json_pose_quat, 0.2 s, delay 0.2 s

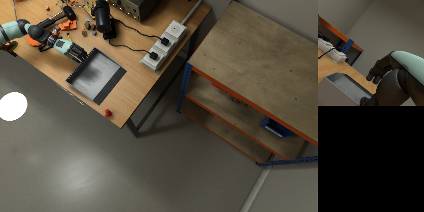R 522 85 82, 58 -24 -78, 71 -30 63, 35, tips 16 24 123, 23 73 125, 5 76 125, -13 77 122, -34 77 109. Base. Camera 964 -493 1147, -3 29 -96, 100 4 -2
{"arm": {"position": [0.522, 0.085, 0.082], "rotation": [0.278, 0.785, 0.521, 0.186], "gripper": 0.035, "thumb": [0.016, 0.024, 0.123], "index": [0.023, 0.073, 0.125], "middle": [0.005, 0.076, 0.125], "ring": [-0.013, 0.077, 0.122], "little": [-0.034, 0.077, 0.109]}, "base": [0.000, 0.000, 0.000]}

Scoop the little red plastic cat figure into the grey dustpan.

{"arm": {"position": [0.521, 0.085, 0.053], "rotation": [0.271, 0.787, 0.523, 0.180], "gripper": 0.044, "thumb": [0.015, 0.017, 0.125], "index": [0.023, 0.076, 0.125], "middle": [0.005, 0.077, 0.125], "ring": [-0.014, 0.076, 0.122]}}
